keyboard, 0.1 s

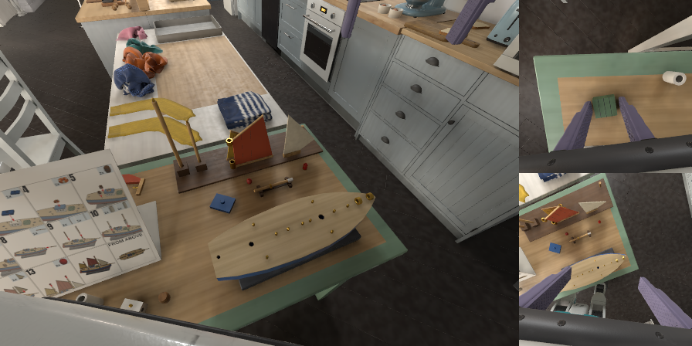R 190 99 329, 0 100 0, 99 0 -16, 128. L -684 557 311, 0 100 0, 89 0 46, 51. Base. Head 9 51. Camera 572, 0 77 63, 100 0 0

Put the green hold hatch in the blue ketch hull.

L> x5
